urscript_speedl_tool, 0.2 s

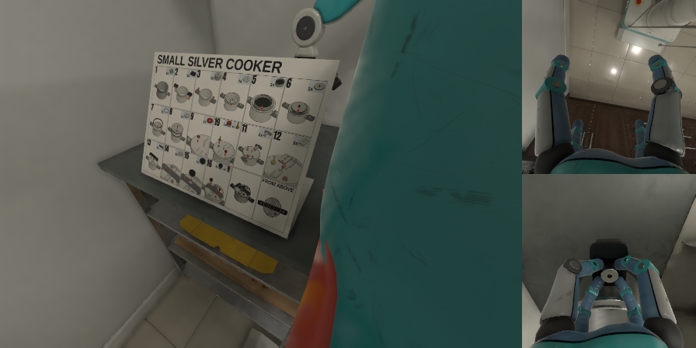R 111 197 526, 0 100 0, -95 0 -32, 26, tips 0 -20 123, 20 0 123, 0 20 123, -20 0 123. L -342 125 -232, 0 100 0, 87 0 50, 126, tips 0 73 123, 73 0 123, 0 -73 123, -73 0 123. Base. Head -60 38. Camera 291, 0 62 79, 100 0 0

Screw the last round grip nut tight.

speedl(in_tool([-0.001, 0.001, -0.008, 0.00, 0.00, 0.00]), a=5) # right
rq_move(201) # right
set_thumb([0.000, 0.000, 0.000]) # right
set_index([0.000, 0.000, 0.000]) # right
set_middle([0.000, 0.000, 0.000]) # right
set_ring([0.000, 0.000, 0.000]) # right
speedl(in_tool([0.000, 0.000, 0.000, 0.00, 0.00, 0.00]), a=5) # left
rq_move(0) # left
set_thumb([0.000, 0.000, 0.000]) # left
set_index([0.000, 0.000, 0.000]) # left
set_middle([0.000, 0.000, 0.000]) # left
set_ring([0.000, 0.000, 0.000]) # left
set_base([0.000, 0.000, 0.00])
set_head([0.00, 0.00])
